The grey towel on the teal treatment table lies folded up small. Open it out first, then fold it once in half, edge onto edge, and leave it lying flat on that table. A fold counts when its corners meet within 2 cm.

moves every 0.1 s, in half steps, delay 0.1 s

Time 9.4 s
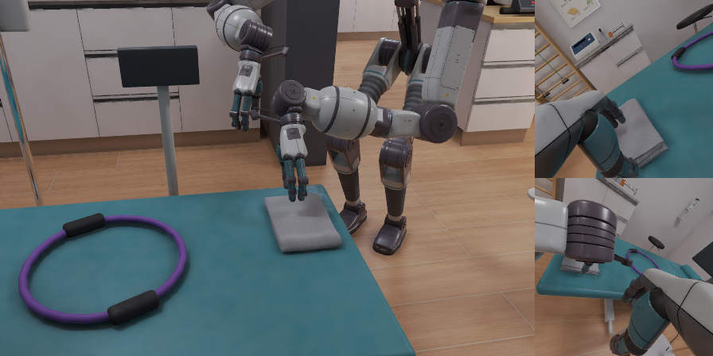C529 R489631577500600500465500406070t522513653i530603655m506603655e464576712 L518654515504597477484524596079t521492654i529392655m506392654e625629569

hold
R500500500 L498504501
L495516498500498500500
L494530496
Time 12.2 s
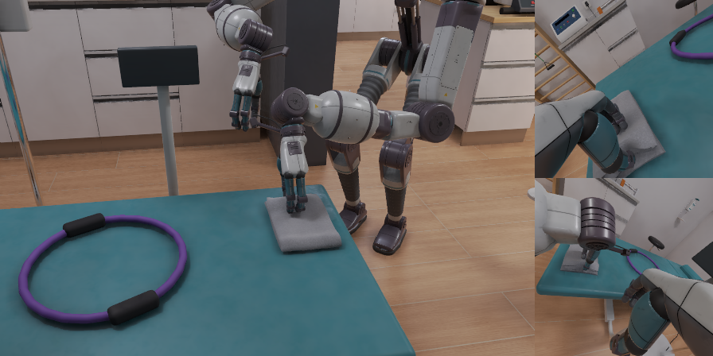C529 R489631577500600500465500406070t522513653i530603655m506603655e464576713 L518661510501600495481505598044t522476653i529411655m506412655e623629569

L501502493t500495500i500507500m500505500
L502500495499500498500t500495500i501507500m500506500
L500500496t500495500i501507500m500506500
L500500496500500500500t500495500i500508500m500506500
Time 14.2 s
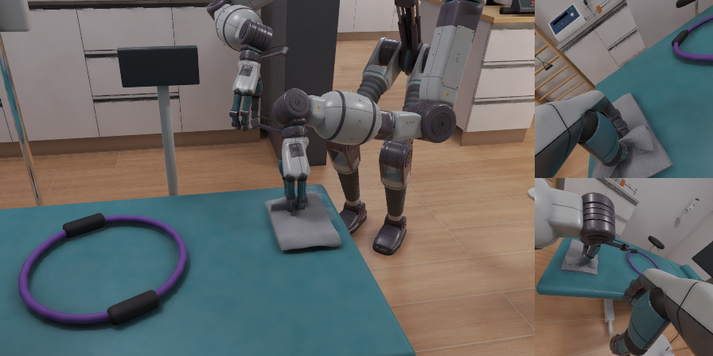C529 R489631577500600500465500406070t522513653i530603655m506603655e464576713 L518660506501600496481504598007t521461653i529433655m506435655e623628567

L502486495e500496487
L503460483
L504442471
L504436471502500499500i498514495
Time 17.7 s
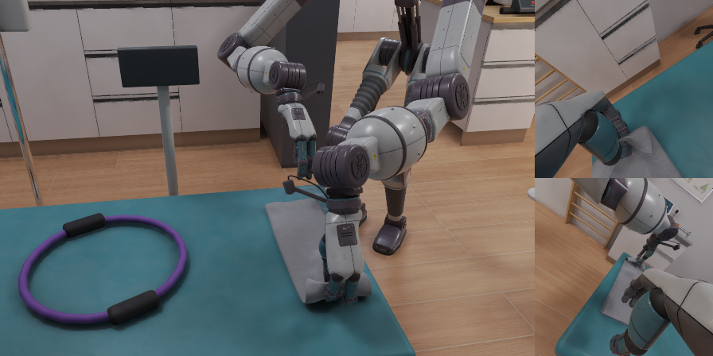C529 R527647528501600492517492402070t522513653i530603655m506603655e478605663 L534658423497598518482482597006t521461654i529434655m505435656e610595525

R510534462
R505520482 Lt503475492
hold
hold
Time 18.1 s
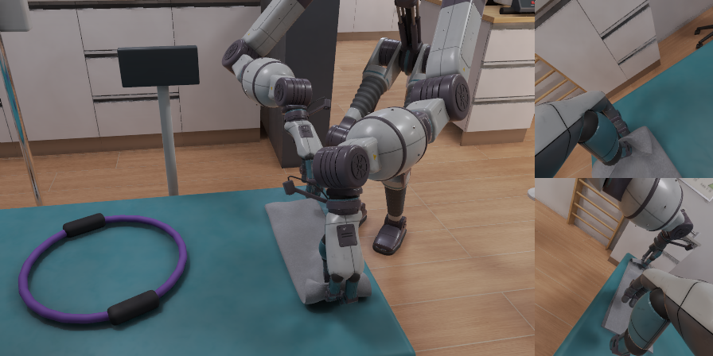C529 R531654519502600492519492402070t522513653i530603655m506603655e482608655 L534658423497598517482482597006t521461654i529434655m505435656e610596525

hold
hold
hold
R498502501
L497502499
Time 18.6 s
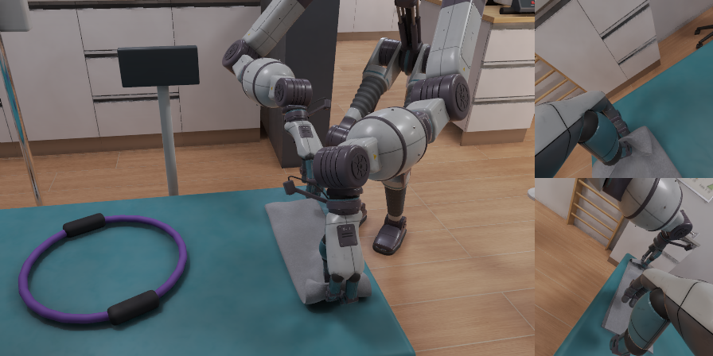C529 R531654519502600491518491402070t522513653i530603655m506603655e482608655 L534658423497598517482482597006t521461654i529434655m505435656e610596525

hold
hold
hold
R496516493
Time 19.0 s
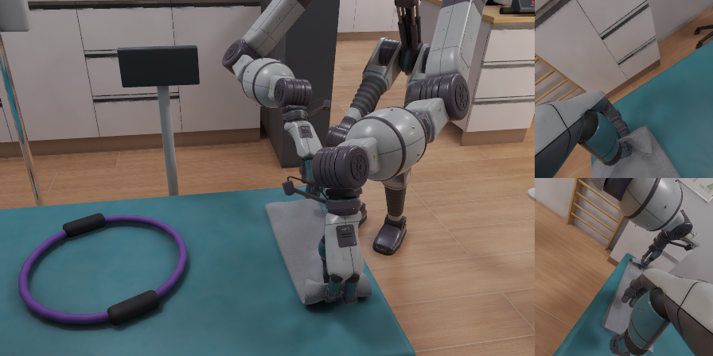C529 R531654520502600491518491402070t522513653i530603655m506603655e482608656 L534659423497598517482482597006t521461654i529434655m505435656e610595525

R494534487500498500500 L500500500
R497538488
R496532493
R499528498
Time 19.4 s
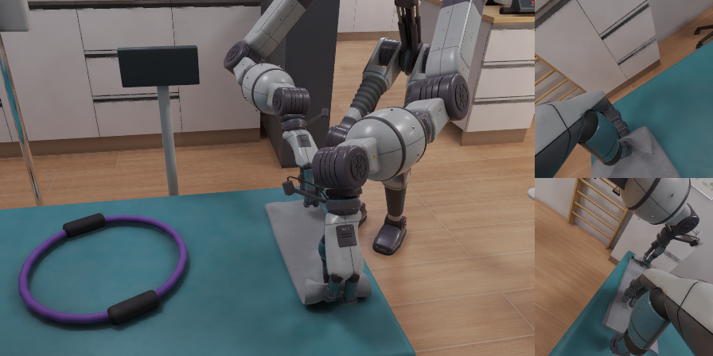C529 R530660517502600492519492402070t522513653i530603655m506603655e483609654 L534659423497598517482482597006t521461654i529434655m505435656e610595525

R500524500
R500514500
hold
hold
R498508501i500501499
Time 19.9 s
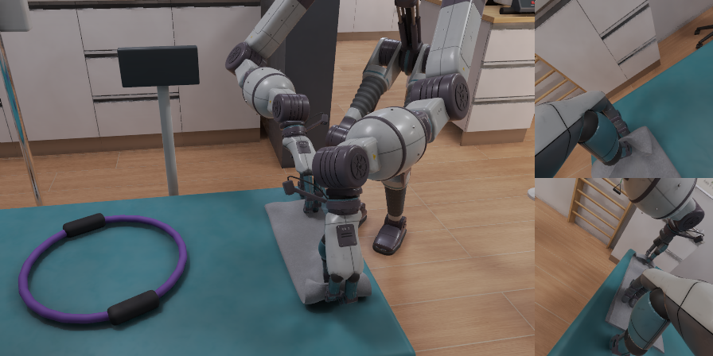C529 R530664517502600492519492402070t522513653i530603654m506603655e485610655 L534658423497598517482482597006t521461654i529434655m505435656e610595525

R498512501
hold
Rt499500500m500501500
hold
R498512501498500501500
Rt499500500i500500501
L500502500497500499500t503476492
L499506498493500499500t502487496i500503498m501498498
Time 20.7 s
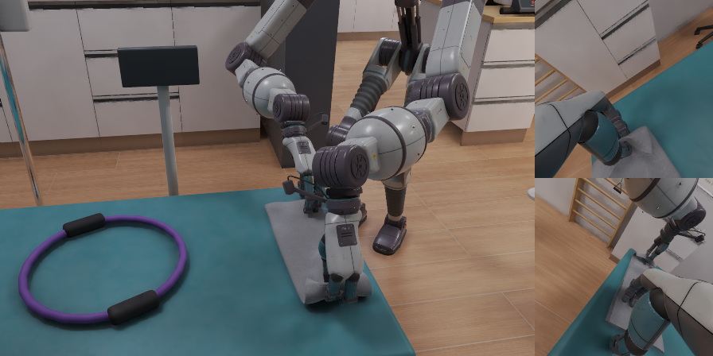C529 R530664517501600492519492402070t522513653i530604654m506603654e485610654 L534658423497598517482482597006t521461654i529434655m505435656e610595525

L501510497490500498500t501509500i501480501m501481500
L503510496485500496500t501525500i500470501m501467501
L504508494480500496500t500529500i500466499m501474499
L505506488480500496500t500519499i500479498m500482498
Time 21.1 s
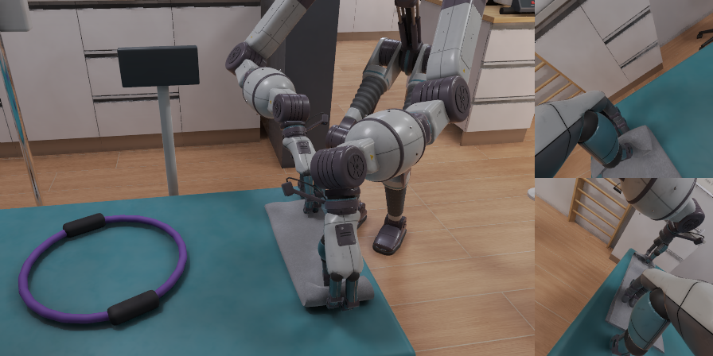C529 R530664517501600492519492402070t522513653i530603655m506603654e485610654 L534660422498600510482490598033t522469654i530416656m506416656e612598526

L507506483480500496500t500507500i500492499m500491499
L508504476480500496500t500501500
L508502471481500498500
Ri501500499m499500500 L512502465486500498500
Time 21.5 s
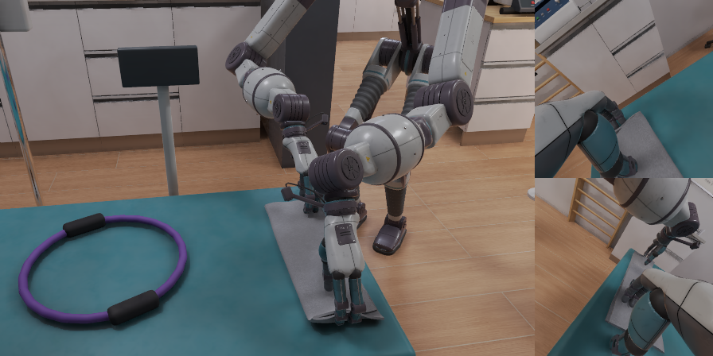C529 R530664517501600492519492402070t522513653i530603655m506603654e485610654 L536660418501600495482505598071t521488653i530396655m506397655e614601528

L513506463488500497500
Rt498500501 L511504459488500497500
L511504459490500498500
L513500458490500498500
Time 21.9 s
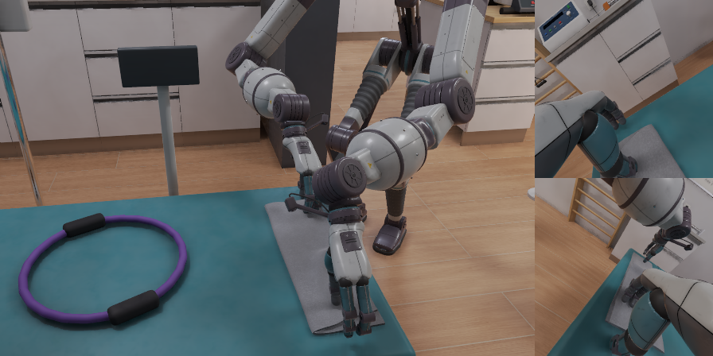C529 R530664517501600492519492402070t522513653i530603654m505603654e485610654 L539661410503599485482516597071t521488653i530397655m506397655e614599526

Rt498500500i500500501 L512498461488500499500
Ri499500501m501500500 L511490468488500499500
L510482480490500498500t500498500
L512472507493500499500
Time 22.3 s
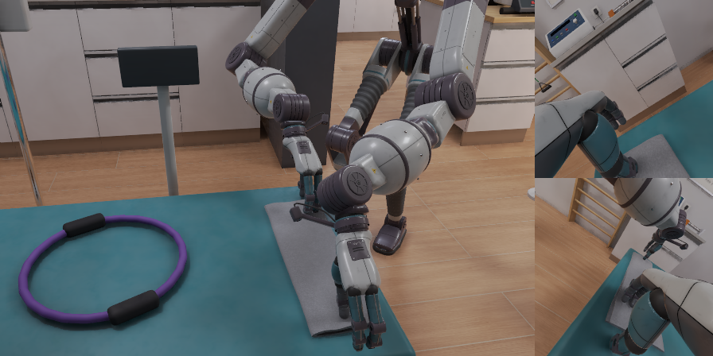C529 R530664517501600493519493402070t522513654i530603655m505603654e485610654 L541659401504597478482523596072t521489653i530397655m506397655e613595523

L516470537e554534514
Rt498500499 L518480547512500501500e549528509
L518490540526500503500e529512504
L517500539534500506500e516506501
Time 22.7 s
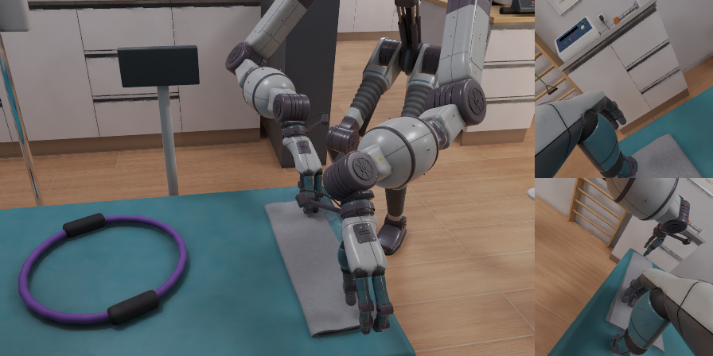C529 R530664517501600493519492402070t521513653i530603655m506603654e485610654 L544653407504597477482523596070t521487653i530397655m506397655e621600525

R497512499 L516504541534500506500e513502500
Rt498500500i500500499 L516504537531500505500
L511502528525500506500
L505504515517500503500
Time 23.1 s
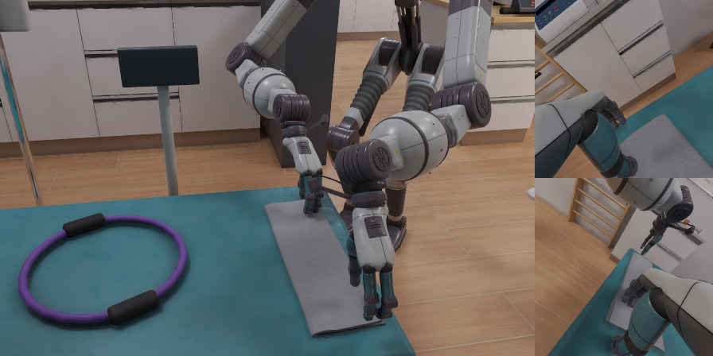C529 R530664517501600492519492402070t521512653i530603655m506603654e485610654 L548653416500600500482500598070t521487653i530397655m506397655e625601525

L503504505
L500500500502500499500
Rt498501501
Ri500500501 L499504498
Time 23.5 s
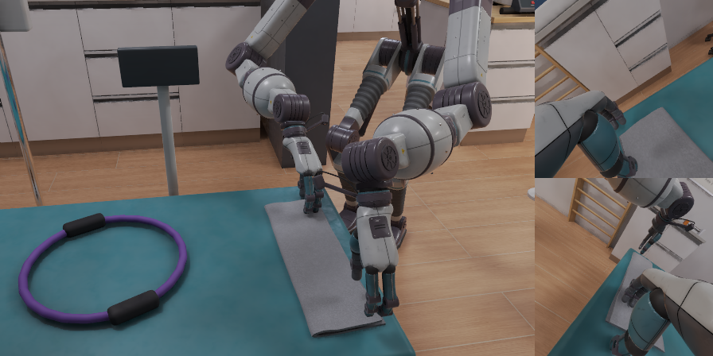C529 R530664517501600493519492402070t521512653i530603654m506603654e485610654 L549653418499600507482493598070t521487653i530397655m506397655e625601525

L497520488500498500500
L495534480500496500500
Rm499500500 L496538482500496500500
L497534488
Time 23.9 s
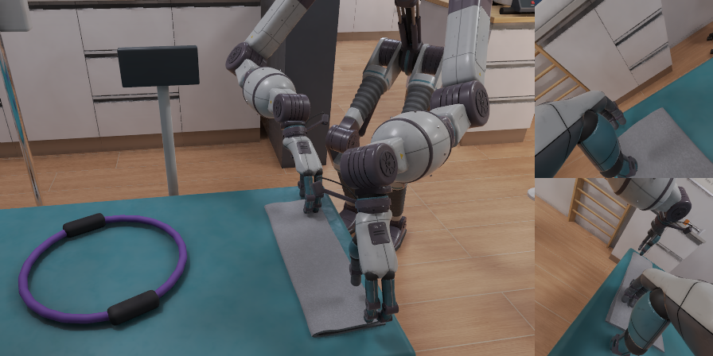C529 R530664517501600493519493402070t521513654i530603655m506603654e485610654 L549657416499600507480493598070t521487653i530397655m506397655e623600525

L499532494
L501526497
Ri500501500 L500516500
Rm500501501
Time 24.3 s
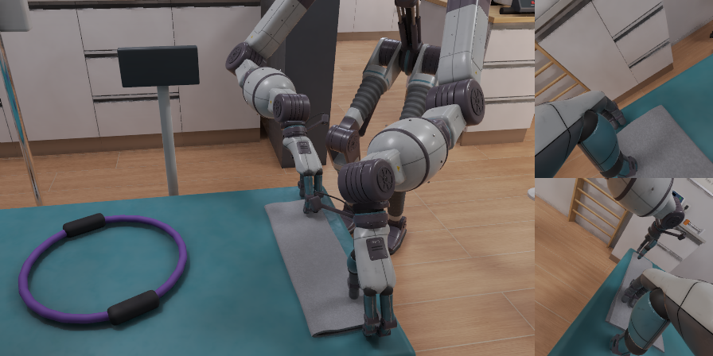C529 R530664517501600493519493402070t521512654i530603655m505603654e485610654 L548663415499600507479493598070t521487653i530397655m506397655e620599525

Rm501501501 Lt500501500
Lm500500499
R498512501500500500500t499501500i500499500m500498500 L500506500500498500500t500498500i500502500m500502500
R499504498507500501500t500504500i500496500m500494500 L499500503492498497500t500495500i500505500m500505500
R499498494513500505500 L498494505484500494500
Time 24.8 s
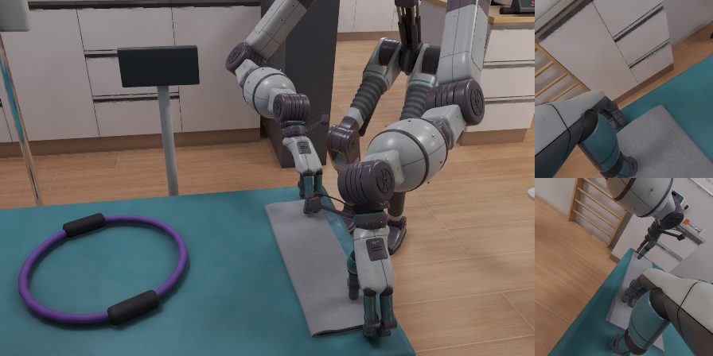C529 R530664517501600493519493402070t521513654i530603655m506604655e485610654 L548663415499600506479494598070t521487653i530397655m506397654e620599525

R499496494511500504500t500504500i500495500 L498496505488502497500t500495500i500505500m500505500
R500500496t500504500i500495500m500494500 L498500505493500499500t500495500i500505500m500505500
R500502496i500495500m500494500 L499500507i500505500m500505500
R502502495t500504499i500495499m500494499 L499502507t500496500i500505500m500505500
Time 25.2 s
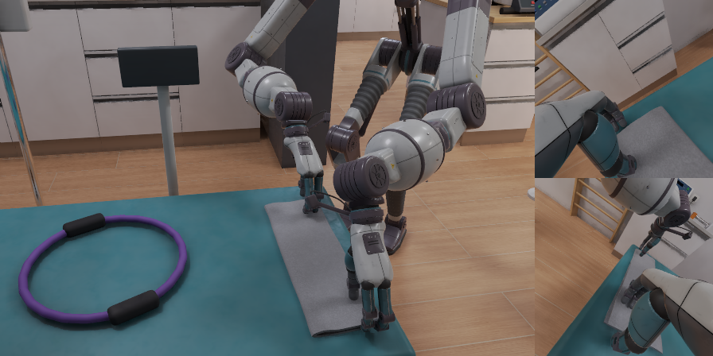C529 R530663516500600499519500402061t521518654i530599655m506599655e485609649 L548662415500600498479502598060t521484653i530404655m506404655e622602527

R502502495t500504500i500494500m500493499 L500502504t501496500i500505500m500505500
R501502493t500504500i500495500m500494499 L499502507t500496500i500505500m500505500
R501502493502500499500t500504500i500495500m500495500 L499502507t500496500i500505500m500505500
R502502495t500504500i500494500m500495500 L498502505t500496500i500505500m500505500
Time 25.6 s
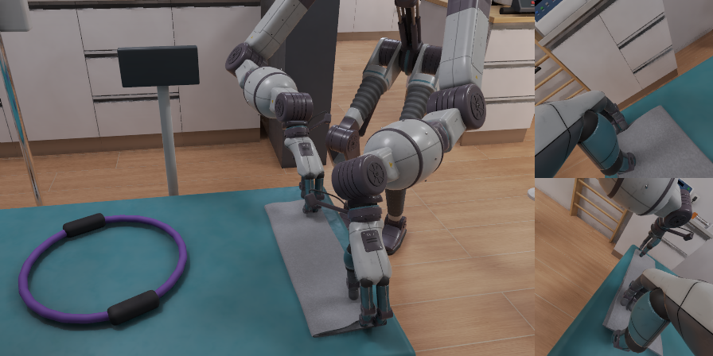C529 R530663515499600499519500402049t522522653i530593655m506592655e485609648 L548662417501600497479503598048t521478653i529410655m506411655e623603528

R502502495t500504500i500495500m500495500 L498502505t500496500i500506500m500505500
R502502495t500504500i500495500m500495500 L499502507t500496500i500506500m500505500
R502502495t500505500i500494500m500494500 L499502507t500496500i500506500m500505500
R501502493t500505500i500494500m500494500 L498502505497500499500t500496500i500506500m500505500
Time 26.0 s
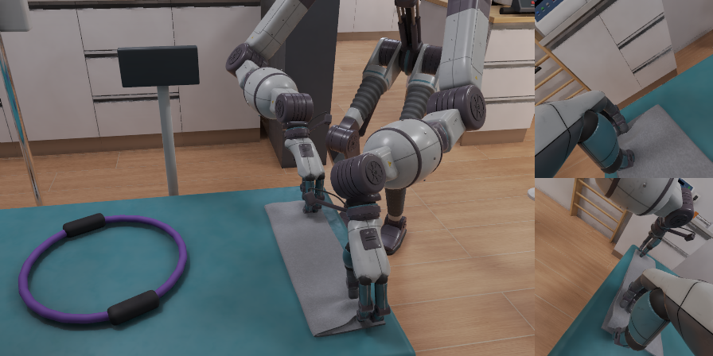C529 R531663514500600500519500402040t522527653i530587655m506587655e486609646 L547662418501600497479503598037t521473653i529417655m506417655e623604529

R501502493t500505500i500494500m500494500 L498502505t500496500i500506500m500506500
R500502496t500505500i500493500m500494500 L499502507t500496500i500506499m500506499
R500502496t500505500i500493500m500494500 L499502507t500495500i500506499m500506499
R501502493t500505499i500493499m500493499 L499502507t500496500i500506500m500506500
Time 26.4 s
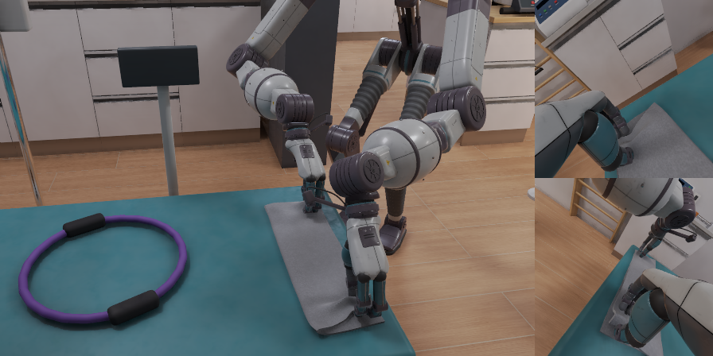C529 R531663512500600500519500402028t522533653i530581655m506581655e486609645 L547662419501600496479504598025t521469653i529424655m506423655e624605530

R501500493t500505500i500492499m500493499 L497500508497500499500t500495500m500505500
R500500496t499504500i500493499m500494499 Lt500495500i500505500m500505500
R500500496t499504500i500494500m500494500 L498500505t500496501i500506500m500506500
R501498493t500505500i500495500m500494500 L498498505498500501500t500495500i500506500m500505500
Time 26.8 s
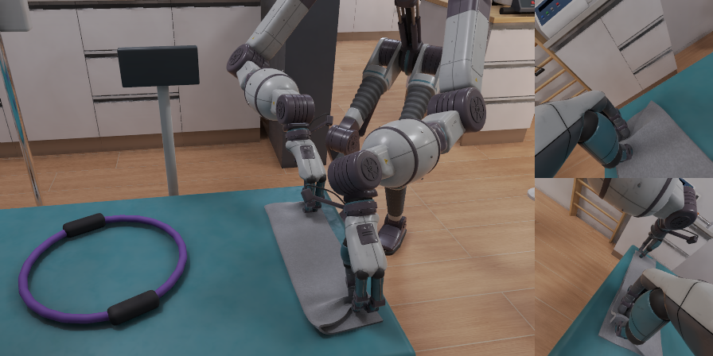C529 R531663511500600500519500402014t522538653i530573655m506574655e486609644 L547662421501600495479505598014t521463653i529430655m506429655e625606531

R501498493t500505500i500494500m500494500 L499498507497500499500t500494500i500506500m500506500
R502498495t500505500i500494500m500494499 L499498507497500499500t500493500i500506499m500506500
R502500495t500505500i500494500m500494500 L498500505497500499500t500493500m500506499
Rt500507500i500493499m500494500 L498500505497500499500t500494499
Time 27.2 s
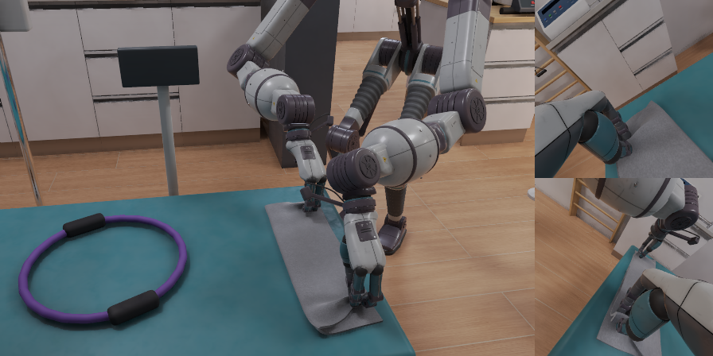C529 R531663510500600500519500402004t521543654i530567655m506568655e487609642 L547661422502600493479507597004t521459654i529436655m506435656e626607532

R501500497t500508499m500494499 Lt501488496i500508497m500506497
Rt501510497i499492497m500496498 Lt501480494i500513495m501509496
Rt502519494i499488496m501494497 Lt502474491i499517493m501510495
Rt502527491i499483494m501492496
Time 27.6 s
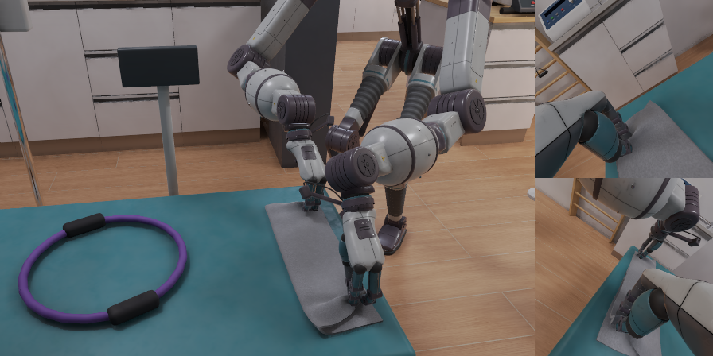C529 R532663509500600500519500402000t521542655i530564655m505563655e487609642 L546661423502600492479508597001t522458654i530437655m505437655e626608532

Rt503529490i499483493m501492496
hold
Rt502528490 L502502499
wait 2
L502500499
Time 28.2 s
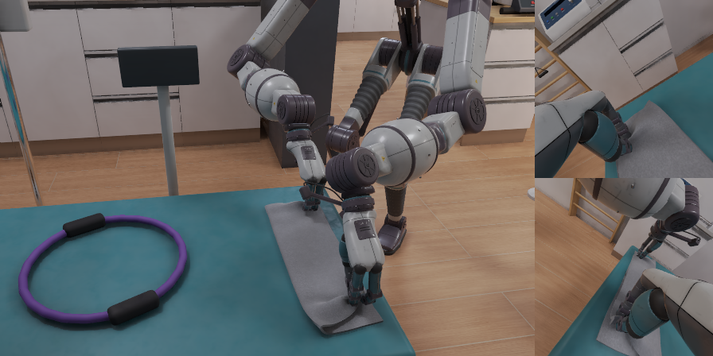C529 R532663509500600500519500402000t522543655i530562655m506561655e487609642 L547661423502600492479508597000t522457654i529437655m505439655e626608532

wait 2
R496474497e486486494 L494474501
R491448495 L487448500
R486434494 L484434499
R488440495 L487442502e497488486
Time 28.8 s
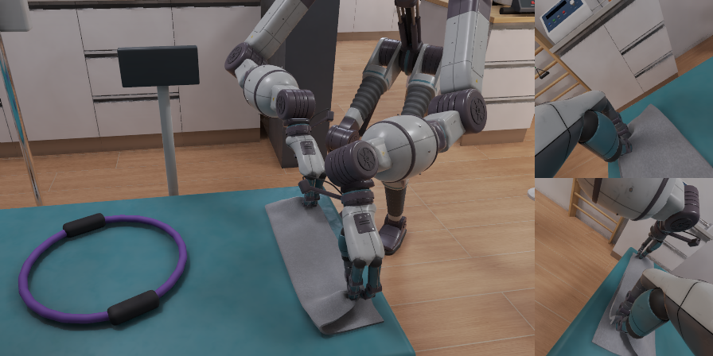C529 R531657508500600500519500402000t522543655i530562655m506561655e485607641 L545656423502600492479508597000t522457654i529437655m505439655e626607531

R494462496 L491462500e501490488
R496488497
hold
hold
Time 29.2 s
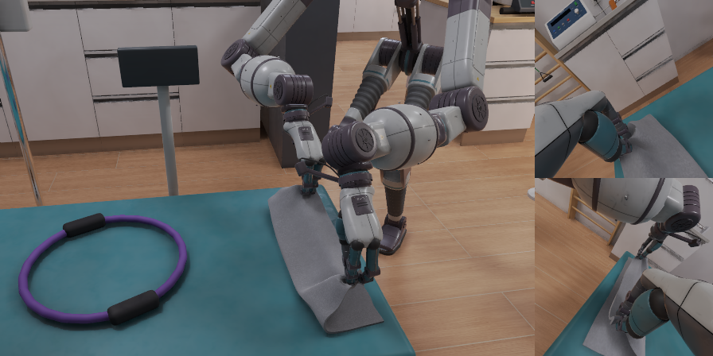C529 R529649508500600500519500402000t522543655i530562655m506561655e482604639 L544648423502600492479508597000t522457654i529437655m505439655e625605529

hold
hold
R476470496501504511500 L476472501497504508500
R451442491501508520500 L449442500493506517500
R437424489501510524500 L433422499490508520500
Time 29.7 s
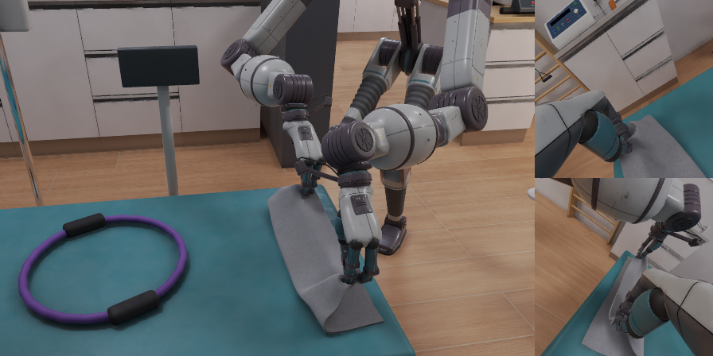C529 R527647507497600501518501402000t522543655i530562655m506561655e481603638 L542646423500600492480508598000t522457654i529437655m505439655e625605529

R433422490502512526500 L431422500493508521500
R432418489500512527500 L428422499493508521500
R431420487500512527500e473454471 L428422499491508522500e477486494
R431422487502512528500e473452467 L428422499491508522500e477484494
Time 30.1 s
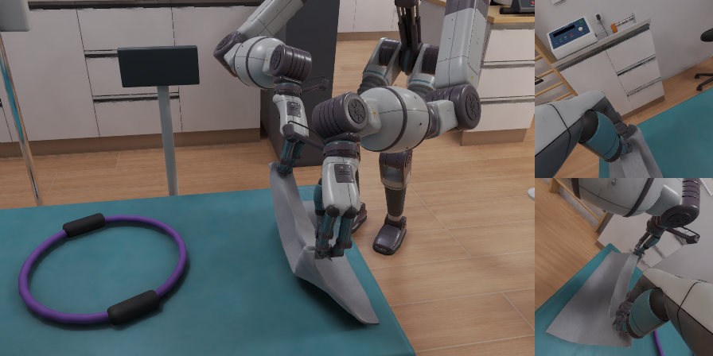C529 R512630505479598501509503400000t521543655i530562655m506561655e476596634 L526629423483598486484511598000t522457654i529437655m505439655e619603529

R431420487502514528500e477452467 L428420499490508525500e473484495
R432424489501514529500e479454470 L428424499490508525500e483478484
R430424490499512530500 L428426498490508525500e490472476
R431428491496510529500 L429430497490508525500e480476483
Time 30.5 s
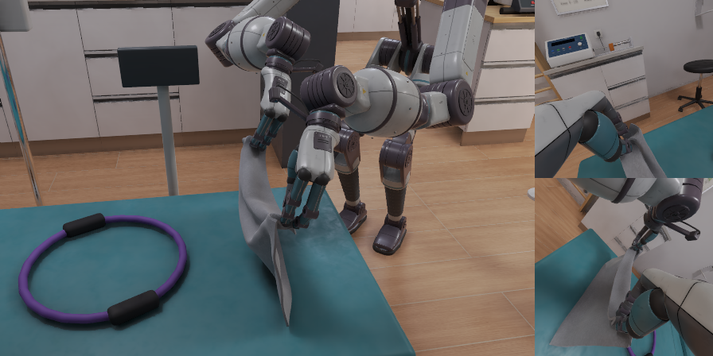C529 R496613503460591505499504400000t521543655i530562655m506561655e470585627 L509612423466592481487516598000t522457654i529437655m505439654e614599526

R431432491492508529500 L428434498492506524500e482474482
R430436494490508529500 L429434497490506525500e485470478
R428438495490508529500 L430436494491506527500e481472485
R429436492490508529500 L428440495491506527500e482468482
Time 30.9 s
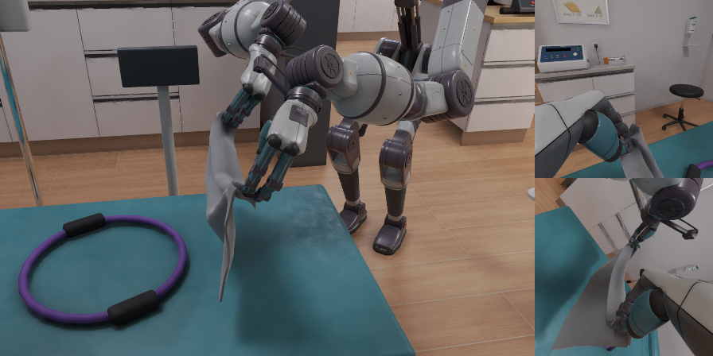C529 R480597501442581504491498400000t521543655i530562655m506561655e465577626 L493596422450583476489521597000t522457654i529437655m505439654e610592522

R430442494490508529500 L428440495488506526500e479470484
R433446495490508529500 L435446494488506526500e472480498
R443456497491508527500 L443458497490504525500e470490508
R469486500493506517500 L469488500494502516500
